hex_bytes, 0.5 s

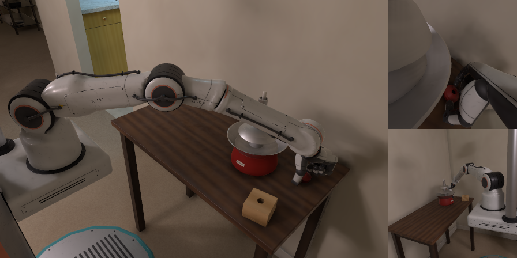R 400 741 761, 0 100 -1, 74 0 68, 30, tips 23 31 156, 23 102 158, 9 62 105, -14 57 94, -30 55 85. Camera 741, 0 57 82, 100 -1 0

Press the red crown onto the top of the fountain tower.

80480380C800800800E577F684180A8067BB7F480080779D8028057A880E8167AE
